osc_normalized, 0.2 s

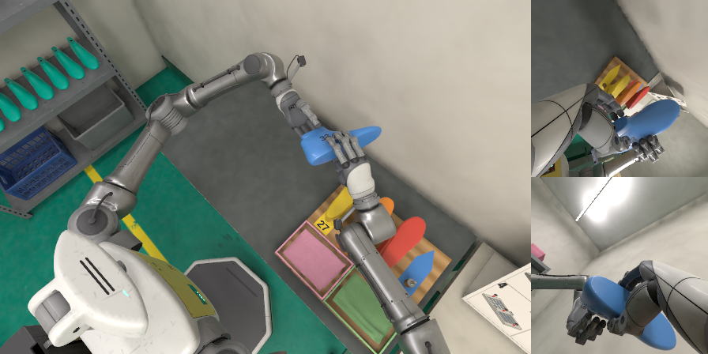R 639 -95 322, 45 88 -16, 6 16 99, 49, tips 13 15 134, 25 79 135, 6 81 135, -11 83 131. L 662 -34 313, -33 -91 25, 0 27 96, 39, tips 14 -25 134, 24 -80 135, 7 -80 135, -11 -78 131. Base. Camera 274 -237 978, 26 31 -91, 65 -76 -7

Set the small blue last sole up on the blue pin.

[0.000, 0.000, 0.000, 0.000, 0.000, 0.000, 0.35, 0.000, 0.000, 0.000, 0.000, 0.000, 0.000, 0.000, 0.000, 0.000, 0.000, 0.000, 0.000, 0.000, 0.000, 0.000, 0.000, 0.000, 0.000, 0.15, 0.000, 0.000, 0.000, 0.004, 0.006, 0.000, -0.001, 0.019, 0.000, 0.000, 0.000, 0.000, 0.000, 0.000, 0.000]
